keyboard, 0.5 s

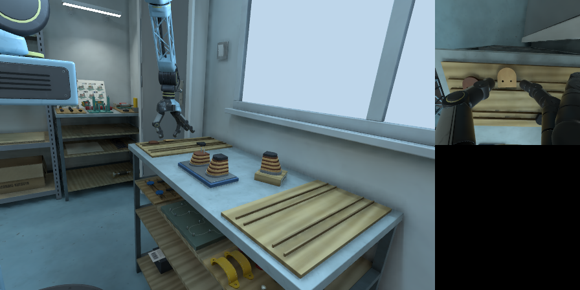R -233 255 1136, 1 100 1, 81 -1 59, 51, tips 0 -38 176, 30 123 159, 0 36 178, -30 124 157. Base. Camera 307, 2 25 97, 100 -7 0

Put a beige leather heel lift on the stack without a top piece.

> a3 f10
